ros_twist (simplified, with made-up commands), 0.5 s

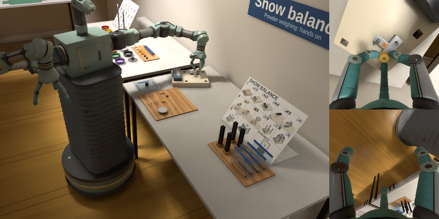R 339 -327 305, 0 0 -100, 0 100 0, 142, tips 0 -82 147, 71 41 147, -71 41 147. L 248 754 72, 3 -8 -100, -86 -51 2, 29, tips 0 23 147, 19 -11 147, -20 -11 146. Base. Camera 1520 -662 1029, -62 54 -58, 64 77 2

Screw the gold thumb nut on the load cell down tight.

right_twist: {linear: {x: 0.000, y: 0.000, z: 0.000}, angular: {x: 0.00, y: 0.00, z: 0.00}}
right_gripper: {position: 0.142}
right_thumb: {thumb_x: 0.000, thumb_y: 0.000, thumb_z: 0.000}
right_index: {index_x: 0.000, index_y: 0.000, index_z: 0.000}
right_middle: {middle_x: 0.000, middle_y: 0.000, middle_z: 0.000}
left_twist: {linear: {x: -0.002, y: 0.000, z: -0.001}, angular: {x: -0.01, y: 0.01, z: 0.08}}
left_gripper: {position: 0.006}
left_thumb: {thumb_x: 0.000, thumb_y: -0.013, thumb_z: -0.005}
left_index: {index_x: -0.014, index_y: 0.010, index_z: -0.007}
left_middle: {middle_x: 0.013, middle_y: 0.007, middle_z: -0.005}
cmd_vel: {linear: {x: 0.000, y: 0.000}, angular: {z: 0.000}}
